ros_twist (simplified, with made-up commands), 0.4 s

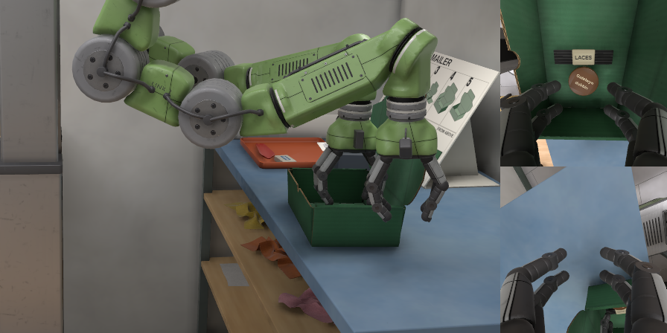R 465 -313 125, 11 0 -99, -92 38 -10, 45, tips 18 -30 147, 18 31 146, -18 31 146, -18 -30 147. L 452 -84 72, 0 0 -100, 100 -9 0, 62, tips 18 39 146, 18 -39 147, -18 -39 146, -18 39 146. Base. Camera -69 -1469 531, 22 94 -27, 97 -22 5

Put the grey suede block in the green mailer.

right_twist: {linear: {x: 0.000, y: 0.000, z: 0.000}, angular: {x: 0.00, y: 0.00, z: 0.00}}
right_gripper: {position: 0.045}
right_thumb: {thumb_x: 0.000, thumb_y: 0.000, thumb_z: 0.000}
right_index: {index_x: 0.000, index_y: 0.000, index_z: 0.000}
right_middle: {middle_x: 0.000, middle_y: 0.000, middle_z: 0.000}
right_ring: {ring_x: 0.000, ring_y: 0.000, ring_z: 0.000}
left_twist: {linear: {x: 0.008, y: 0.122, z: 0.107}, angular: {x: -0.01, y: -0.01, z: 0.04}}
left_gripper: {position: 0.063}
left_thumb: {thumb_x: 0.000, thumb_y: 0.000, thumb_z: 0.000}
left_index: {index_x: 0.000, index_y: 0.000, index_z: 0.000}
left_middle: {middle_x: 0.000, middle_y: 0.000, middle_z: 0.000}
left_ring: {ring_x: 0.000, ring_y: 0.000, ring_z: 0.000}
cmd_vel: {linear: {x: 0.000, y: 0.000}, angular: {z: 0.000}}
